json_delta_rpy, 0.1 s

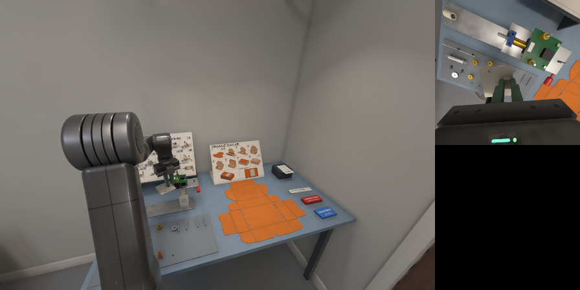R 510 -243 243, 0 0 -100, 5 -100 0, 13. Camera -97 -59 707, 71 -58 -40, -63 -78 0

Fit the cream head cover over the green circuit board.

{"arm": {"position": {"x": 6.6, "y": -13.7, "z": 8.2}, "rotation": {"roll": 0.0, "pitch": 0.0, "yaw": -4.1}, "grip": 0.00}}
